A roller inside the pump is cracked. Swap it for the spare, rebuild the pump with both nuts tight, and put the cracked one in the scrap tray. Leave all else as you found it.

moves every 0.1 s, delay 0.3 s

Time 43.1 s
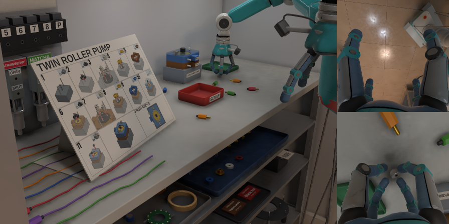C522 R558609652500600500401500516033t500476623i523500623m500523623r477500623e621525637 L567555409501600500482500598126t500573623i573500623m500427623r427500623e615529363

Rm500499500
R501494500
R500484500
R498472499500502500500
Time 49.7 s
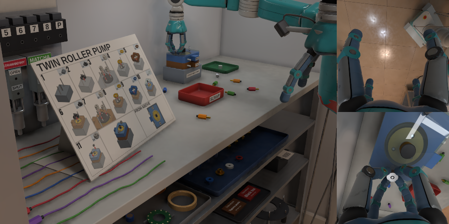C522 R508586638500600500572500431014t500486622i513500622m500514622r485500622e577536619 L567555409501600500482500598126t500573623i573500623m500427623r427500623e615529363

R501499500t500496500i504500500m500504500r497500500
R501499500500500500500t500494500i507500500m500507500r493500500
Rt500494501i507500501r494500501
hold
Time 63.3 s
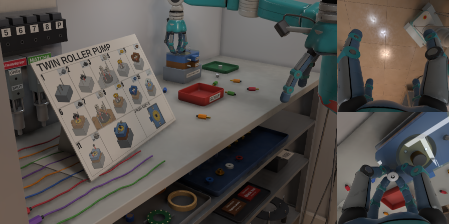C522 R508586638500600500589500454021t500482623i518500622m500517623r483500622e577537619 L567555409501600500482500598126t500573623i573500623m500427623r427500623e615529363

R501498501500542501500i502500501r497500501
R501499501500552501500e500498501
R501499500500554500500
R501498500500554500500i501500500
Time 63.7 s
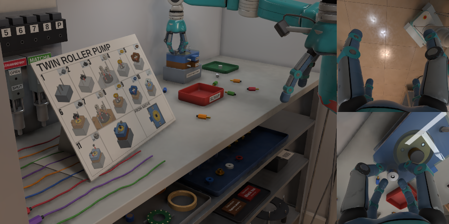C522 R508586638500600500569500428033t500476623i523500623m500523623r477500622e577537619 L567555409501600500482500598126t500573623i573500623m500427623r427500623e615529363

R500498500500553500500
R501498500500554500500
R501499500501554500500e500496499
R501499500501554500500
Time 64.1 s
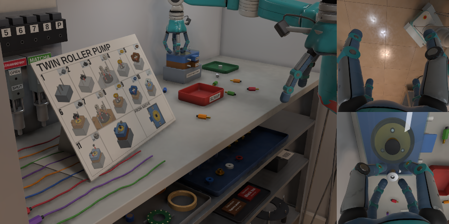C522 R508586638500600500496500400034t500476623i524500623m500524623r476500623e577536619 L567555409501600500482500598126t500573623i573500623m500427623r427500623e615529363

R501498500500554501500
R501499500500553501500
R501498501500554500500
R501498500500553500500
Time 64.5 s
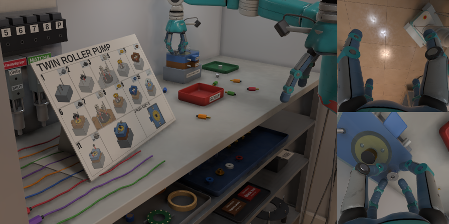C522 R508586638500600500425500434034t500476623i525500623m500524623r476500623e577535619 L567555409501600500482500598126t500573623i573500623m500427623r427500623e615529363

R501499500500553500500e500497499
R501499500500554500500
R500498500500554501500
R500499500500553501500
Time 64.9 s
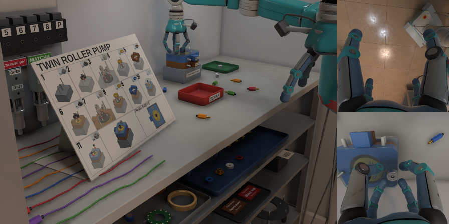C522 R508586638500600500400500507034t500476623i525500623m500524623r476500623e577535618 L567555409501600500482500598126t500573623i573500623m500427623r427500623e615529363

R501498501500554500500
R501498500500554500500
R501498500501554500500e501497499
R501499500501553500500
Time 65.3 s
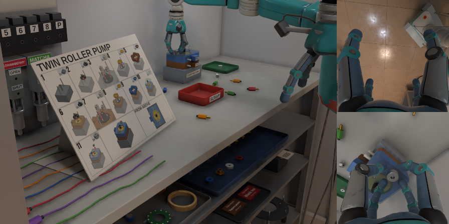C522 R508586638500600500437500577034t500476623i525500623m500524623r476500623e577535618 L567555409501600500482500598126t500573623i573500623m500427623r427500623e615529363

R501498500500554501500
R501499500500554501500
R501499501500554500500
R501499500500554500500e499496498
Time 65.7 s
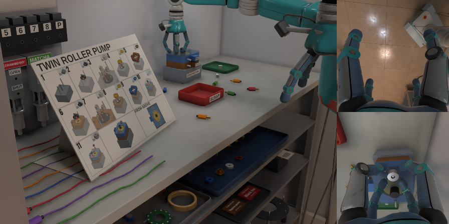C522 R508586638500600500512500599034t500476623i525500623m500524623r476500623e577534618 L567555409501600500482500598126t500573623i573500623m500427623r427500623e615529363

R501498500501554500500t500503500i496500500m500497500r504500500
R501497500501553500500t500511500i488500500m500489500r511500500
R501498501500550501500t500503499i493500498m500494498r507500498
R501499501500531501500t500501500i497500499m500498500r503500499
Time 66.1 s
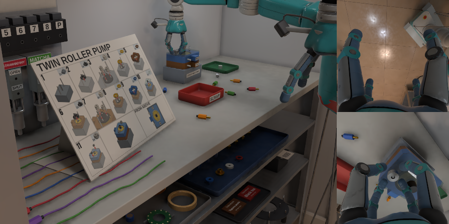C522 R508586638500600500580500560033t500477623i524500623m500523623r476500623e577533618 L567555409501600500482500598126t500573623i573500623m500427623r427500623e615529363

Rt500504500i496500500m500496500r505500500
Rt500503501i497500501m500498501r503500501
R500499500500495500500t500504501m500496501r504500501
R501499500500477500500t500503499i495500498m500496498r505500498
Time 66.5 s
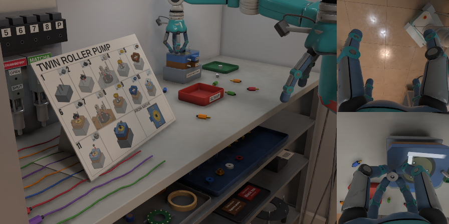C522 R508586638500600500599500517021t500482623i517500623m500517623r483500623e577533618 L567555409501600500482500598126t500573623i573500623m500427623r427500623e615529363

R501499500500458500500t500508495i487500493m500487493r514500492
R501499500500449499500t500513491i479500487m500480487r521500486
R501498500500447499500t500511493i483500489m500484490r518500489
R501498500499447500500i483500490r517500490e499497499
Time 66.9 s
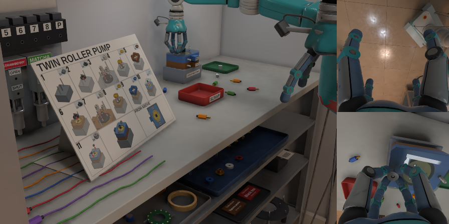C522 R508586638500600500588500548015t500485623i515500623m500514623r486500623e577534618 L567555409501600500482500598126t500573623i573500623m500427623r427500623e615529363

R501498500499447500500t500510495i484500491m500485492r516500491
R501497500500447500500
R501498500500447500500
R501498500500447500500
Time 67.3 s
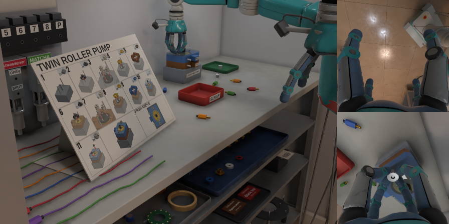C522 R508586638500600500527500596014t500486622i514500622m500514622r487500622e577534618 L567555409501600500482500598126t500573623i573500623m500427623r427500623e615529363

R501498500500447500500
R501498500499447500500
R501498500499448499500
R501498500500448499500
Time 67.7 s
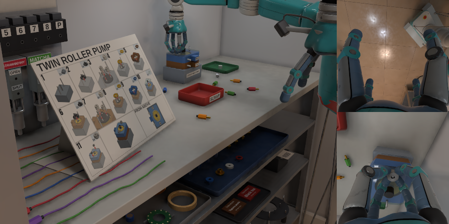C522 R508586638500600500450499587014t500486622i514500622m500514622r486500622e577535619 L567555409501600500482500598126t500573623i573500623m500427623r427500623e615529363

R501498500500447500500e500498500
R501498500500446500500
R501498500500447500500
R501498500500447500500
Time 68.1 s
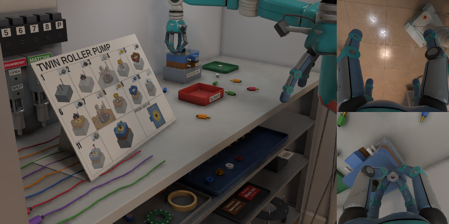C522 R508586638500600500403500526014t500486622i514500622m500514622r486500622e577535618 L567555409501600500482500598126t500573623i573500623m500427623r427500623e615529363

R501498500500447500500
R501498500499447499500
R501498500500447499500e498498498
R501498500500447500500t500511494i483500490m500484491r518500489
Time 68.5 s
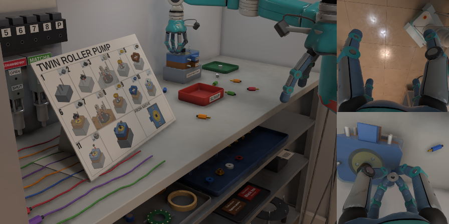C522 R508586638500600500414500449014t500486622i514500622m500514622r486500622e577536619 L567555409501600500482500598126t500573623i573500623m500427623r427500623e615529363

R501498500499451500500t500512493i481500488m500482489r520500487
R501499500500469500500t500514492i478500487m500480488r522500486
R501499500i477500486m500479487r523500485
Rt500512493i481500489m500482490r520500488
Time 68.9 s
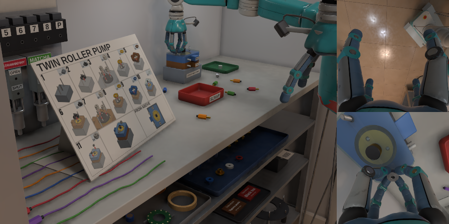C522 R508585638500600500474500403014t500486622i514500622m500514622r487500622e577536618 L567555409501600500482500598126t500573623i573500623m500427623r427500623e615529363

R501498500500500500500t500510495i484500492m500486493r516500491
hold
Ri484500491
R501497500m500485492
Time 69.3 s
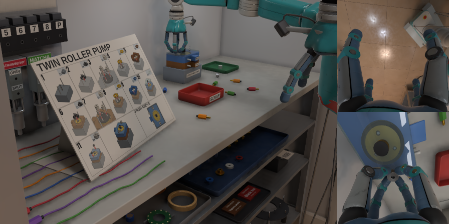C522 R508585638500600500484500401014t500486622i514500622m500514622r487500622e577536619 L567555409501600500482500598126t500573623i573500623m500427623r427500623e615529363

R501496500
R501496500
hold
hold
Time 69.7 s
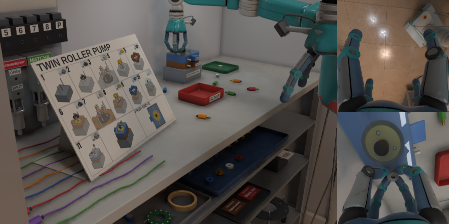C522 R508585638500600500484500401014t500486622i514500622m500514622r487500622e577535618 L567555409501600500482500598126t500573623i573500623m500427623r427500623e615529363

hold
R501490500
R501483500
R500482497500502500500
R499486491500505500500
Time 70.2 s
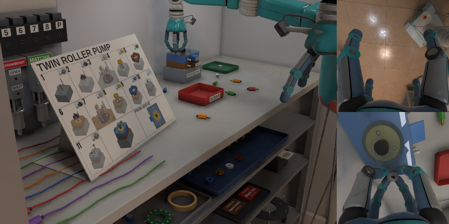C522 R508584638500600500484500401014t500486622i514500622m500514622r487500622e577535618 L567555409501600500482500598126t500573623i573500623m500427623r427500623e615529363

R496495480500511500500
R493505470500516500500
R492514463500520500500
R491519459500523500500
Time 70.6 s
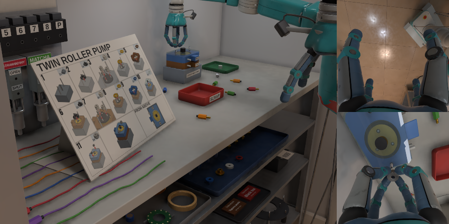C522 R507578635500600500478500402014t500486622i514500622m500514622r487500622e577533617 L567555409501600500482500598126t500573623i573500623m500427623r427500623e615529363

R491522458500524501500e492503494
R491524458500524501500
R492525459499523500500t500512494i481500489m501483491r519500489
R492526461499523500500t500510495i483500491m501486493r516500491
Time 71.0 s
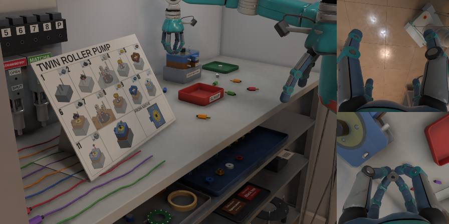C522 R503585618500600501449501414014t500486622i514500622m500514622r487500622e575535616 L567555409501600500482500598126t500573623i573500623m500427623r427500623e615529363

R492527461500522500500
R492528462500521500500m501486492
R492529465500520501500i483500490m501486492
R494529469500518501500m501486492
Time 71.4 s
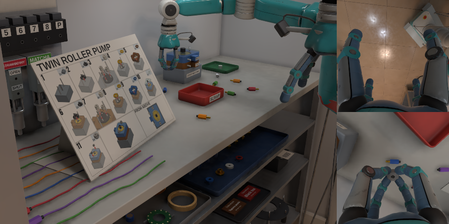C522 R499597601500600500423500436014t500486622i514500622m500514622r487500622e569539610 L567555409501600500482500598126t500573623i573500623m500427623r427500623e615529363

R496525478500513500500
R498520488500507500500
R500514496
R501509499
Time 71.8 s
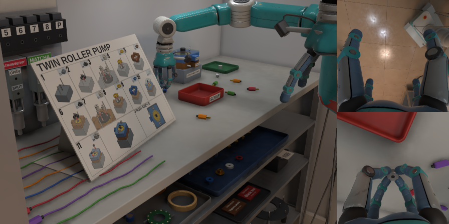C522 R495610586500600500408500460014t500486622i514500622m500514622r487500622e564546603 L567555409501600500482500598126t500573623i573500623m500427623r427500623e615529363

R501504500
Rt500511494i482500490m501485492r517500490
R501501500500500500500t500513493i480500488m501483490r520500488
Rt500514491i478500486m501480488r522500486
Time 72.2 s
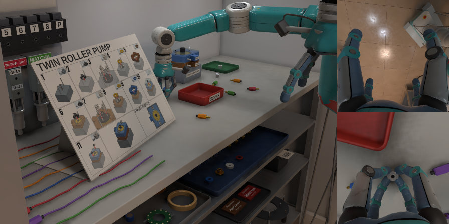C522 R495616584500600500407500464014t500486622i514500622m500514622r487500622e563548602 L567555409501600500482500598126t500573623i573500623m500427623r427500623e615529363

Rt500512493i482500489m501484491r518500489
Rt500504498i494500497m500494498r506500497
Rt500499500i501500500m500501500r499500500
Rt500498500i502500500m500502500r498500500
Rt500497500i503500500m500503500r497500500
Rt500496500i504500500m500504500r496500500
Rt500493501i508500501m500508501r491500501
Ri510500501m500510501r490500501
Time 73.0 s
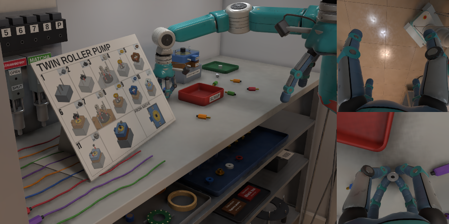C522 R495616584500600500407500464018t500484622i516500622m500516622r484500622e563549602 L567555409501600500482500598126t500573623i573500623m500427623r427500623e615529363

Rt500494501i509500501m500510501r490500501
Ri508500501m500508501r493500501
Rt500496501m500506501r495500501
Rt500498501i502500501m500502501r499500501
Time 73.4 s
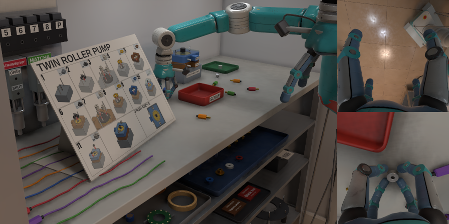C522 R495616584500600500407500464031t500478623i523500622m500522622r477500623e563549602 L567555409501600500482500598126t500573623i573500623m500427623r427500623e615529363

Rt500506498i492500498m500492498r508500498
Rt500514495i481500493m500481493r519500493
Rt500519491i474500487m500474487r526500487
Rt500495502i505500502m500504502r495500502
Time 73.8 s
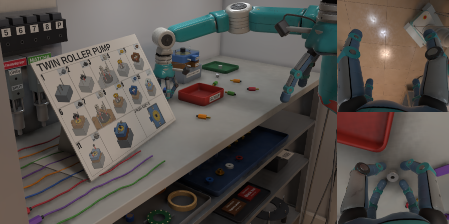C522 R495616584500600500407500464037t500476623i526500623m500526623r474500623e563548602 L567555409501600500482500598126t500573623i573500623m500427623r427500623e615529363

Rt500489504i511500505m500511505r489500505
Rt500488504i513500505m500513505r487500505
R501498500i506500502m500506502r494500502
Rr496500501
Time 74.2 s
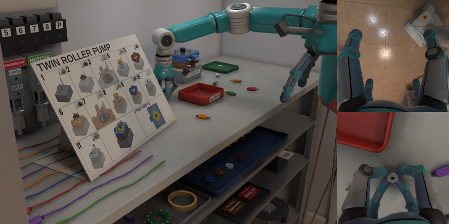C522 R495617584500600500407500464025t500480622i520500621m500519621r480500622e563549602 L567555409501600500482500598126t500573623i573500623m500427623r427500623e615529363

Ri502500501m500499500
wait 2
R501489501t500500499e501492501
R501478502500501500500t500501500e503486503
R503466509500503500500t500502500i499500500r501500500
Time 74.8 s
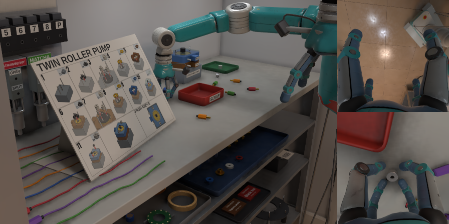C522 R495616584500600500407500464037t500473624i525500623m500524623r475500623e563548602 L567555409501600500482500598126t500573623i573500623m500427623r427500623e615529363

R506461517500506500500t500502500
R509459527500509501500i498500499
R512463535500511500500
R513467540500513500500
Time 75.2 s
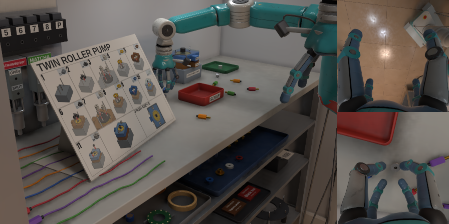C522 R496604588500600500405500468036t500475624i525500624m500524623r475500624e565541605 L567555409501600500482500598126t500573623i573500623m500427623r427500623e615529363

R513470542500513500500
R514472543500514500500
R514474544500514500500
R515476545500515500500e514490512
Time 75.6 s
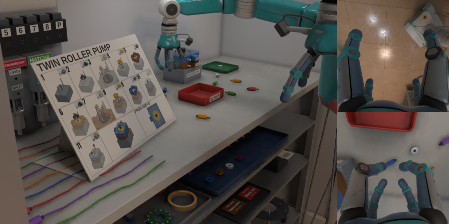C522 R501590604500600500401500486035t500475623i524500623m500524623r475500624e573535614 L567555409501600500482500598126t500573623i573500623m500427623r427500623e615529363

R515478546500515500500e512491510
R515480547500515500500e509491507
R515483548500515500500e507495505
R515488546501515500500
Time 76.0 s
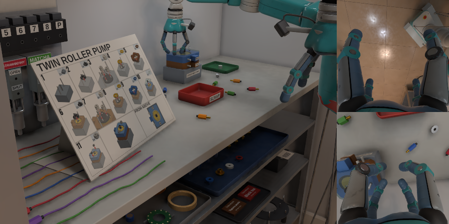C522 R507579624500600500400500508035t500475623i524500623m500524623r475500624e579531619 L567555409501600500482500598126t500573623i573500623m500427623r427500623e615529363

R514494542501514500500
R511502531500510500500
R506508518500505500500
R503506508
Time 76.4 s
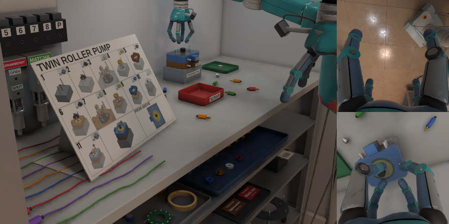C522 R513575643500600500405500530035t500475623i524500623m500524623r475500624e582530621 L567555409501600500482500598126t500573623i573500623m500427623r427500623e615529363

R501501502501501500500
R501499500
R501499500500500500500
hold
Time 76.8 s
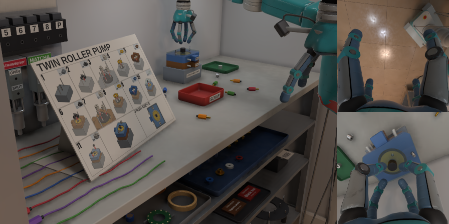C522 R515577648500600500406500535035t500475623i524500623m500524623r475500624e582531622 L567555409501600500482500598126t500573623i573500623m500427623r427500623e615529363

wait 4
R500499500
hold
R501499500
hold
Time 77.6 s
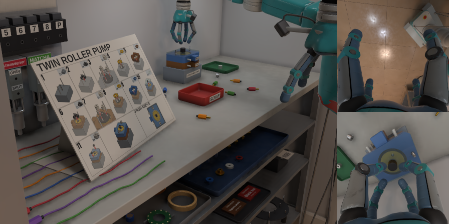C522 R515577648500600500406500535035t500475623i524500623m500524623r475500624e582531622 L567555409501600500482500598126t500573623i573500623m500427623r427500623e615529363

hold
R501505500
R501511500
R501513500
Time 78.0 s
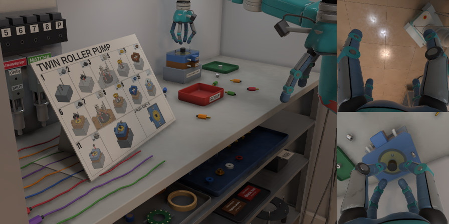C522 R515578648500600500406500535035t500475623i524500623m500524623r475500624e582531622 L567555409501600500482500598126t500573623i573500623m500427623r427500623e615529363

R501513500
R501512500
R501510500
hold
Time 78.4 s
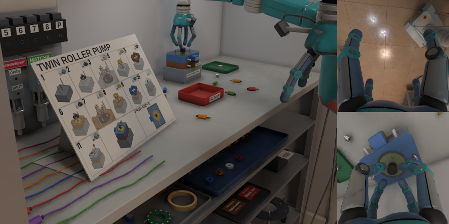C522 R515583648500600500406500535035t500475623i524500623m500524623r475500624e583533623 L567555409501600500482500598126t500573623i573500623m500427623r427500623e615529363

R501500500
Rt500505500i496500500m500496500r505500500
Rt500512500i489500500m500489500r512500500
Rt500507498i491500497m500491497r510500496
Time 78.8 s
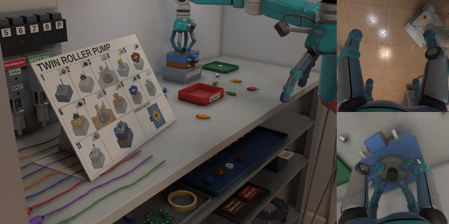C522 R515586648500600500406500535035t500475623i524500623m500524623r475500624e583535623 L567555409501600500482500598126t500573623i573500623m500427623r427500623e615529363

Rt500515492i478500489m500478489r523500488
Rt500520487i472500481m500471480r529500480
Rt500519489i474500484m500474483r527500483
Rm500475484r526500484
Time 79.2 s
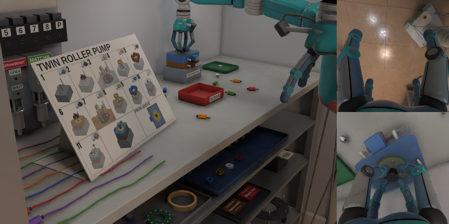C522 R515586648500600500406500535019t500484623i516500622m500516622r484500622e583535623 L567555409501600500482500598126t500573623i573500623m500427623r427500623e615529363

Rt500515492i478500488m500478487r523500487
Ri479500488m500479488r522500487
Rr522500487
hold
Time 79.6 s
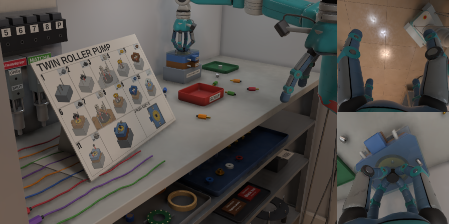C522 R515586648500600500406500535016t500485622i514500621m500515621r485500622e583535623 L567555409501600500482500598126t500573623i573500623m500427623r427500623e615529363

R500497500
R500491500
R501483500
R501477500500500500500
R501475498
R505478489
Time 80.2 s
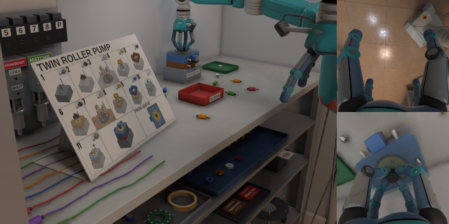C522 R515584648500600500406500535016t500485622i514500622m500515622r485500622e583534623 L567555409501600500482500598126t500573623i573500623m500427623r427500623e615529363

R510482478t500516491i477499486m500477486r523499486
R516490466t500518489i474499483m500474483r526499483e527487515
R519498457t500520487i472499480m500472480r529499480e529490515
R521505454t500521487i471499479m500471479r530499479e526494513
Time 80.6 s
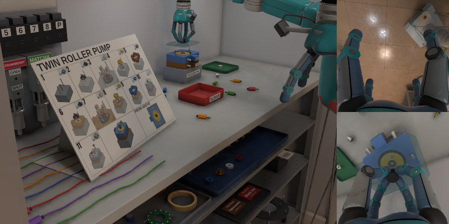C522 R516575645500600500406500535016t500485622i514500622m500515622r485500622e586529625 L567555409501600500482500598126t500573623i573500623m500427623r427500623e615529363

R521509453r530499479e520495509
R521511453i471499479r530499479
R521512453
R521514454
